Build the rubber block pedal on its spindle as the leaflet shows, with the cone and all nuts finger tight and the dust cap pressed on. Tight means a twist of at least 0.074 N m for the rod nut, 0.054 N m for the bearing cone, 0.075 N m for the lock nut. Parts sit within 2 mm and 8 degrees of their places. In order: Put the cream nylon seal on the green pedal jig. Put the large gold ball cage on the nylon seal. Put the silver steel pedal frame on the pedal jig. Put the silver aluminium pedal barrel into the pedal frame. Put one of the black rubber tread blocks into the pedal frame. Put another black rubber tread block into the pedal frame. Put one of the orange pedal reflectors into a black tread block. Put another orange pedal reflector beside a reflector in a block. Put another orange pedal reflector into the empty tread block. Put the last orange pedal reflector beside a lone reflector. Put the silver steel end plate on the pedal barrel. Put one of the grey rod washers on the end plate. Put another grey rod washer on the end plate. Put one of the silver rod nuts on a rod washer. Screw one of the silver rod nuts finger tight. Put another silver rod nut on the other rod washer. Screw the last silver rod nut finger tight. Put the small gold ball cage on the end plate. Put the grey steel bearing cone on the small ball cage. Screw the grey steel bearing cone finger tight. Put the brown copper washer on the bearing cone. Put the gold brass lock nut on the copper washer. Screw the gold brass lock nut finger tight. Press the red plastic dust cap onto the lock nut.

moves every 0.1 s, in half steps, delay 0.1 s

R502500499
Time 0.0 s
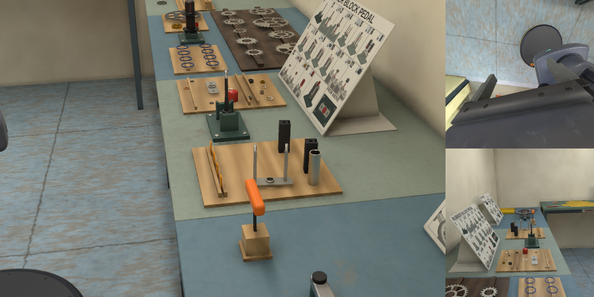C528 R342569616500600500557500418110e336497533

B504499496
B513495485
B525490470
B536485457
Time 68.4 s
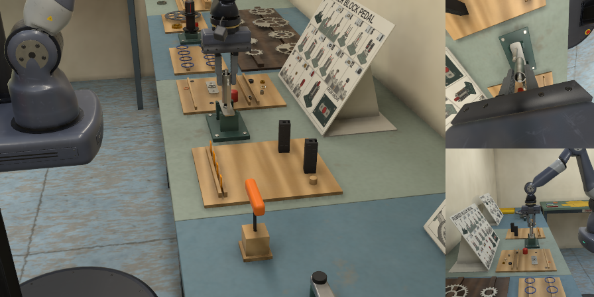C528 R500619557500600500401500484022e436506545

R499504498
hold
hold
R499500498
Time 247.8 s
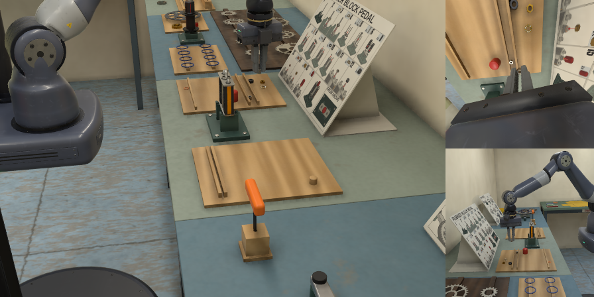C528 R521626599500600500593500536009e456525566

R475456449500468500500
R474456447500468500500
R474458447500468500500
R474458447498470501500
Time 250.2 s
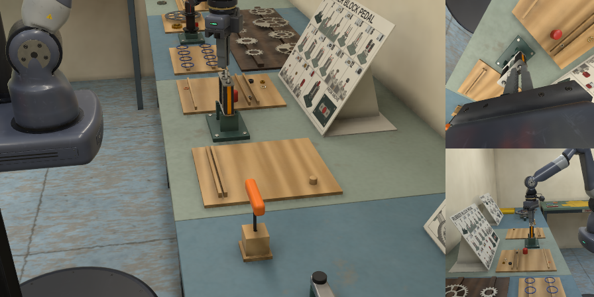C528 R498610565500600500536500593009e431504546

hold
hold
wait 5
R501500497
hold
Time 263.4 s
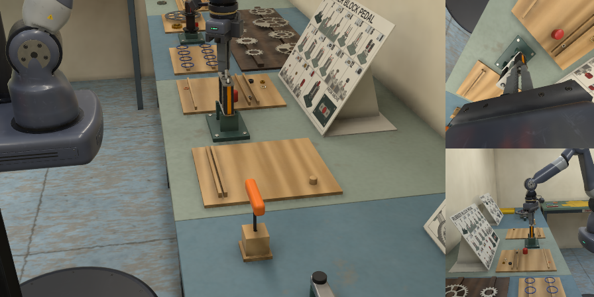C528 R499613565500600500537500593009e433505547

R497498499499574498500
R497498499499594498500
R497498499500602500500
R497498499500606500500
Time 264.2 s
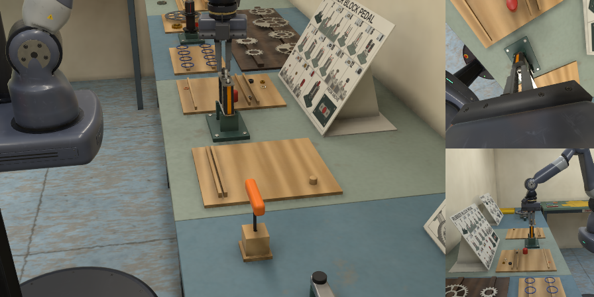C528 R498613565500600500599500487009e433504547

R499500498500604500500
R499500498500606500500
R500498500500606500500
R500498500500606500500
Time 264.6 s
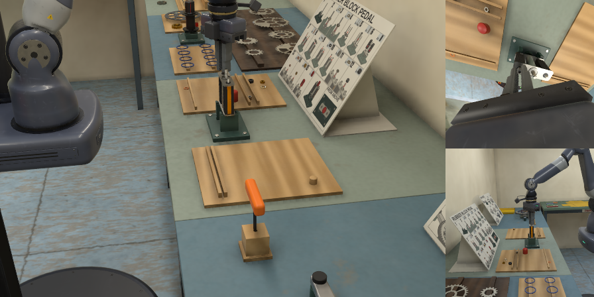C528 R498613565500600500559500419009e433504547

R499498498500606500500
R498498497500606500500
R498496497500606500500
R497498499500604500500
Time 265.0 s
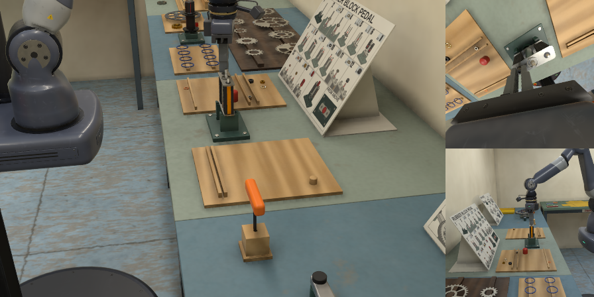C528 R498613565500600500483500402009e433505547

R497498499499606498500
R497498499499606498500
R499498498500604500500
R499496498500606500500
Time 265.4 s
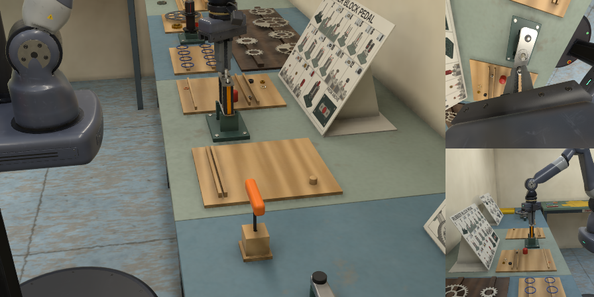C528 R498613565500600500423500436009e432504547

R499496498500606500500
R499496498500606500500
R499498498500604500500
R499498498500600500500
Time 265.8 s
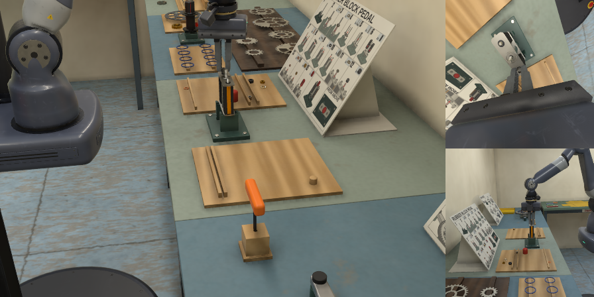C528 R498613565500600500402500522009e432504547

R499496498500582500500
R499496498500560500500
R499498498500532500500
R499498498499510498500
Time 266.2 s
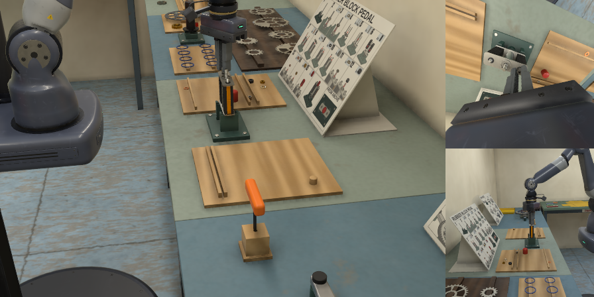C528 R498613565500600500433500575009e433504547

hold
hold
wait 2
R499496498
hold
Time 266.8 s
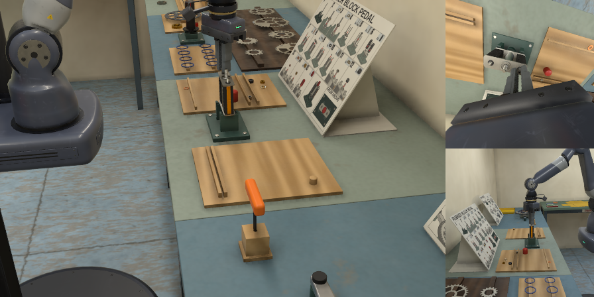C528 R498613565500600500437500578009e432504547

hold
hold
hold
R499498498500500500508
hold
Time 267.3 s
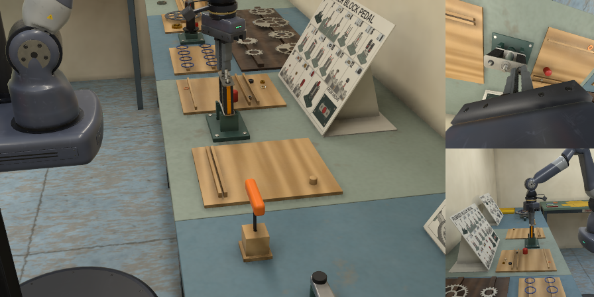C528 R498613565500600500437500577010e432504547

hold
hold
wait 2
R499500498500496500500
R499500498500478500500
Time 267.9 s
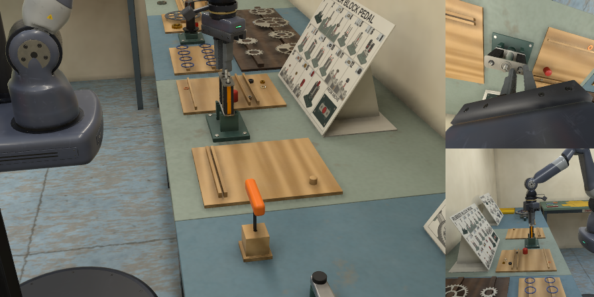C528 R498613565500600500437500577017e432504547

R499500498500454500500
R499500498500426500500
R497498499500406500500
R497498499500396500500
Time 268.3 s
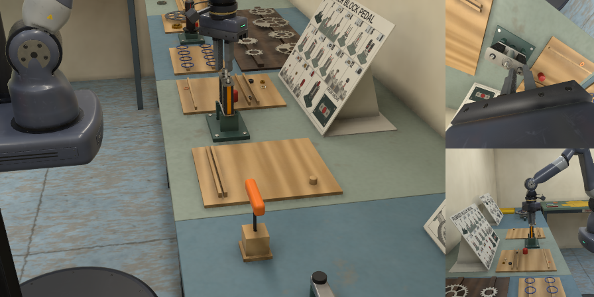C528 R498613564500600500415500552017e432504547

R499498498500394500500
R499500498500396500500
R499500498500394500500
R499500498500396500500
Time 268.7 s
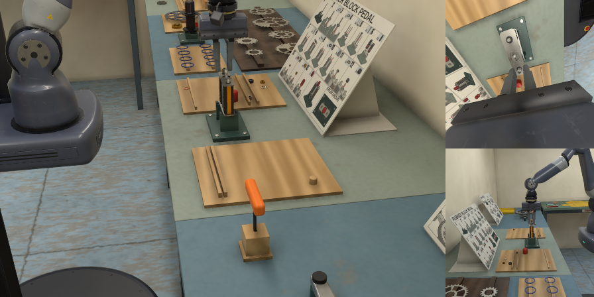C528 R498613564500600500401500485017e432504547

R499500498500394500500
R499500498500394500500
R500498500500396500500
R500498500500394500500
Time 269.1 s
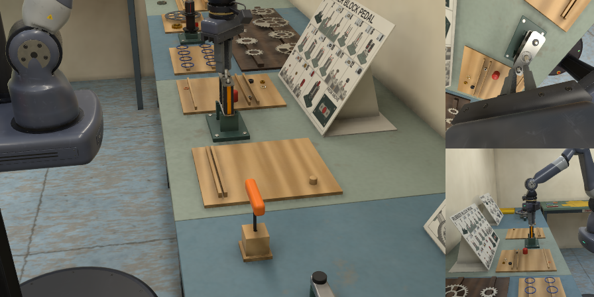C528 R498613564500600500442500418017e432504547

R499500498500394500500
R499500498500394500500
R499498498500394500500
R500496500500396500500
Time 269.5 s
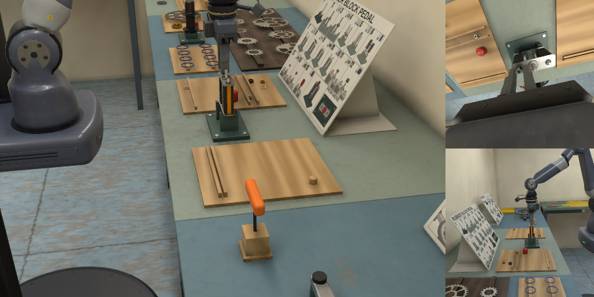C528 R498613564500600500529500404017e432504547

R500498500500394500500
R499500498500392500500
R499500498500396500500
R499498498500394500500
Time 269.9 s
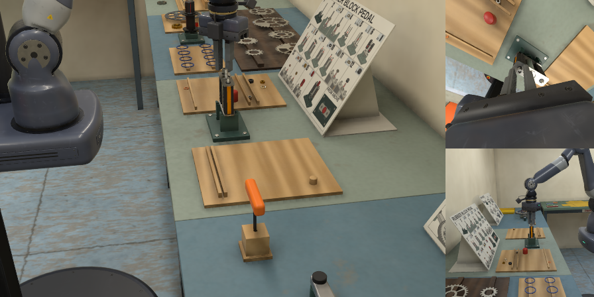C528 R499613565500600500589500454017e433504547

R499498498500394500500
R499498498499396498500
R499498498499396498500
R497500499500394500500
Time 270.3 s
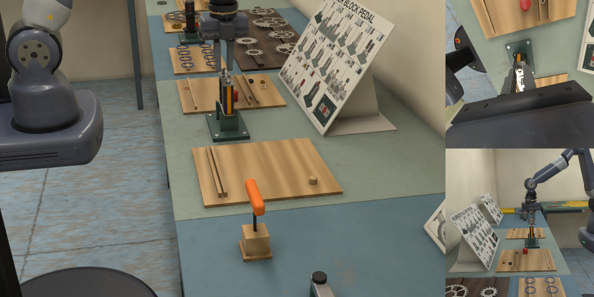C528 R499613564500600500597500523017e433504547

R499500498500398500500
R499500498500416500500
R499500498500440500500
R499500498500470500500
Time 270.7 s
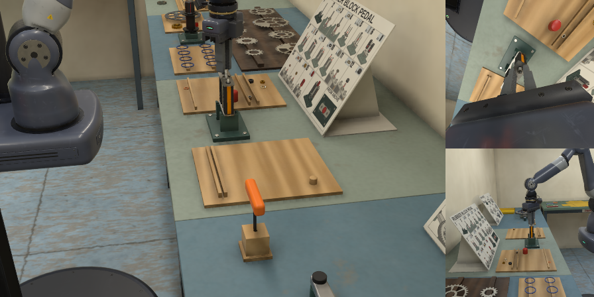C528 R499613564500600500548500588017e432504547

R499498498500490500500
hold
hold
hold
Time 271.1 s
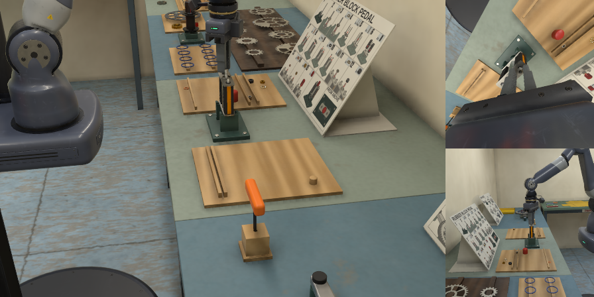C528 R498613564500600500535500594017e433504547

R499500498500502500496
hold
R499500498500500500496
R499498498500500500496
hold
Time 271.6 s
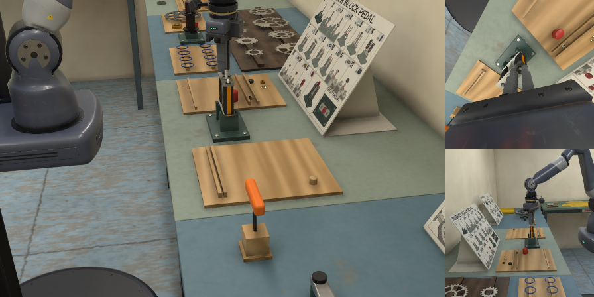C528 R499613564500600500536500593011e433504547

R499498498500500500497
hold
hold
hold
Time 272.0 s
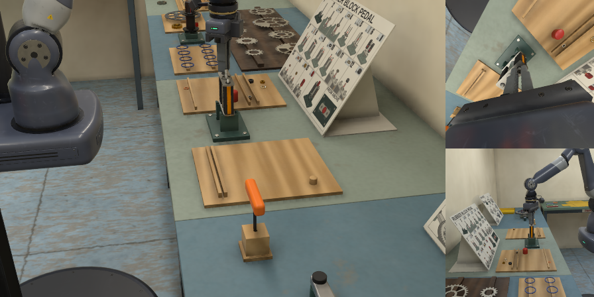C528 R499613564500600500536500593009e433504547

hold
R499498498502512499500
R497500499502532499500
R497500499500560500500
R497500499500586500500
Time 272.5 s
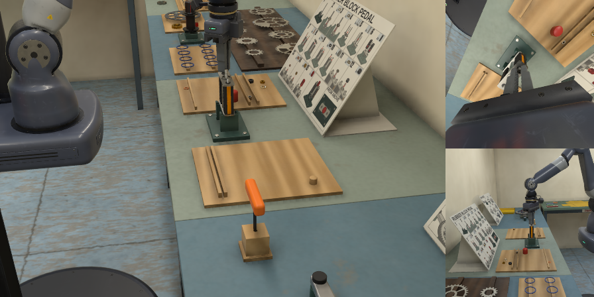C528 R498613565500600500546500589009e432504547

R499500498500600500500
R500500500500604500500
R500498500500606500500
R500498500500606500500
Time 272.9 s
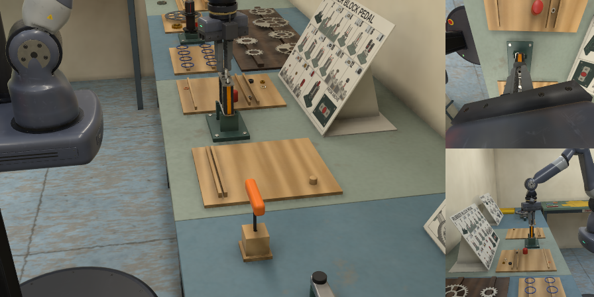C528 R499613565500600500593500537009e433504547

R499498498500604500500
R499498498500604500500
R499498498500604500500
R497498499500606500500
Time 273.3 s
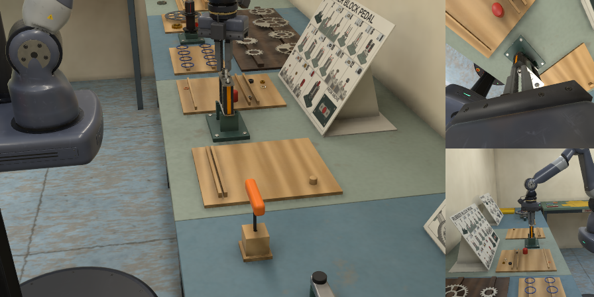C528 R499613565500600500591500458009e433504547

R497498499500606500500
R499496498500604500500
R499496498500606500500
R499498498500606500500
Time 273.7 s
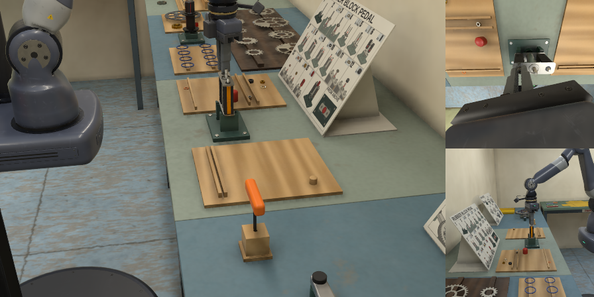C528 R498613565500600500542500409009e433504547

R497498499500606500500
R499498498500606500500
R499498498500606500500
R499498498500604500500
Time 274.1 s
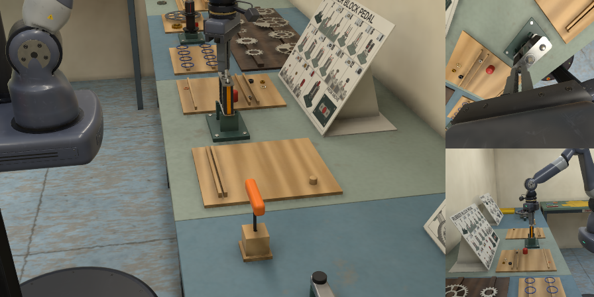C528 R498613565500600500454500411009e433505547

R499498498500606500500
R499498498499604498500
R499498498499604498500
R499498498500606500500
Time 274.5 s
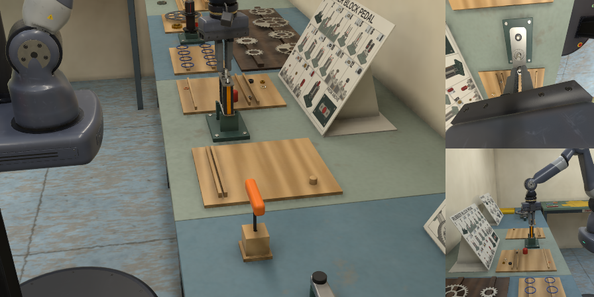C528 R499613565500600500404500471009e433505547

R499498498500606500500
R499498498500606500500
R499498498500594500500
R499498498500572500500
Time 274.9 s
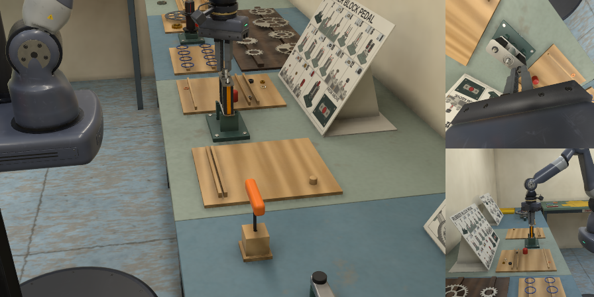C528 R499613565500600500413500550009e433505547

R498498497500546500500
hold
R499498498499504498500
hold
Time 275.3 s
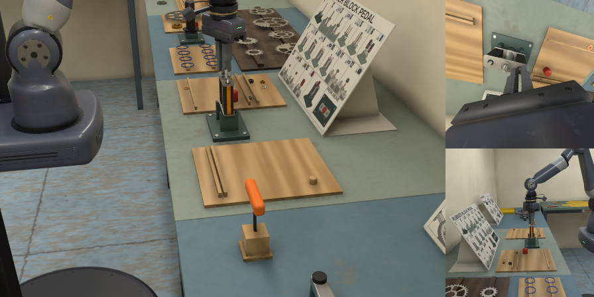C528 R499613565500600501437500577009e433504547

hold
hold
hold
R499500498500500500508
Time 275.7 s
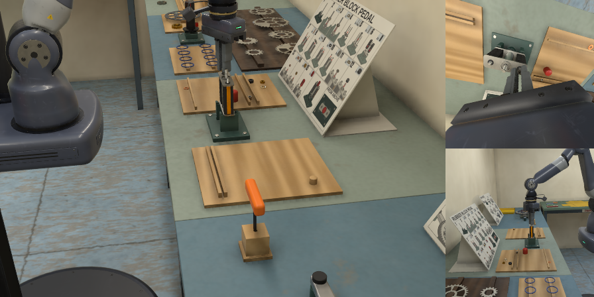C528 R499613565500600500437500578009e433504547

hold
hold
hold
hold
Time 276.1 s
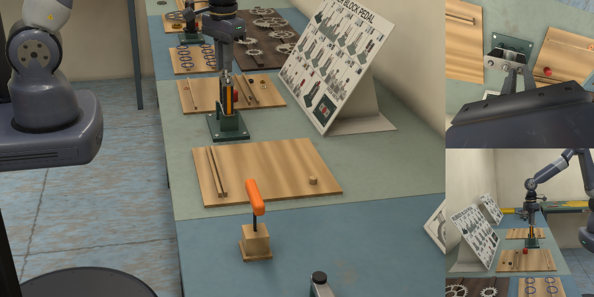C528 R499613565500600500437500578017e433504547

hold
R499498498500496500500
R499498498500476500500
R499498498500454500500
R499498498500428500500
R499500498500406500500
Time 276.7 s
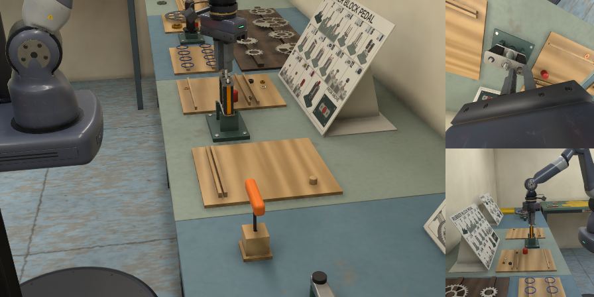C528 R499613565500600500424500565017e433504547

R499500498500396500500
R497498499500394500500
R497498499500394500500
R499498498500394500500
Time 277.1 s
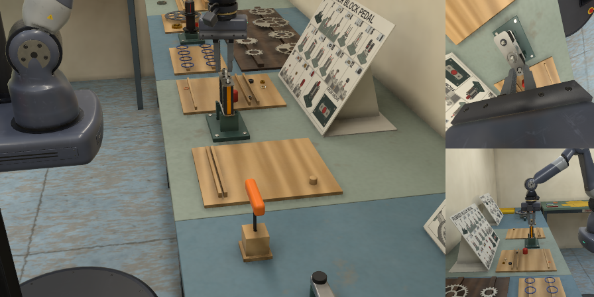C528 R498613565500600500400500495017e433504547

R501498497500396500500
R501500497500394500500
R499500498500396500500
R499500498500396500500
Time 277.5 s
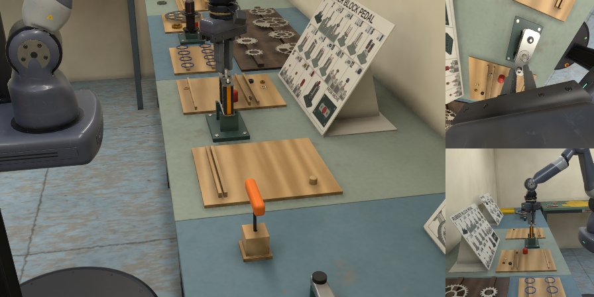C528 R499613564500600500435500424017e433504547

R500500500500394500500
R500500500500394500500
R500500500500396500500
R497500499500396500500
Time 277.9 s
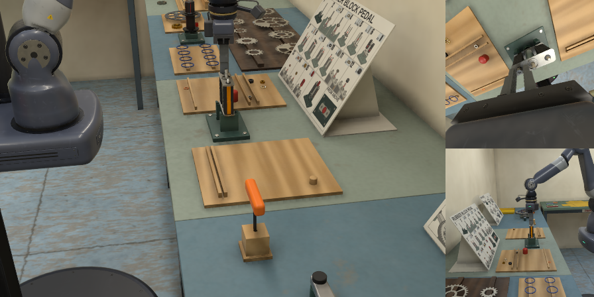C528 R499613564500600500509500400017e433505547

R497500499500394500500
R497498499500394500500
R499498498500396500500
R500498500500394500500
